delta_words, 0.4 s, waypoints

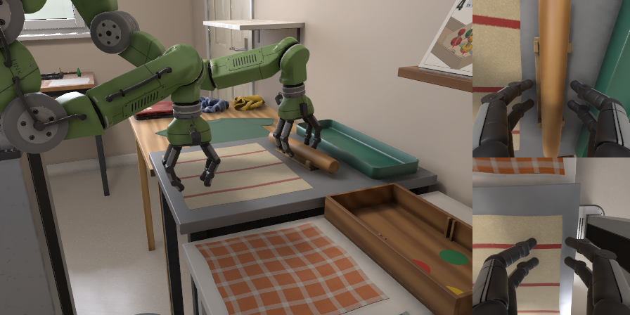R -109 370 832, 0 100 -1, -95 0 -33, 44, tips 18 -30 146, 18 30 147, -18 30 147, -18 -30 147. L 166 378 1061, 12 99 6, 90 -13 42, 58, tips 18 38 147, 18 -37 147, -18 -37 147, -18 37 147. Base. Camera 414, -1 36 93, 100 2 0

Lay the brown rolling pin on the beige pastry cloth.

R right 0 tipaway 0t500501500i500500500m500500500r500500500 L right 2 down 10 away 1 tipaway 0 close 2t500497500i500502500m500502500r500498500 B500500500
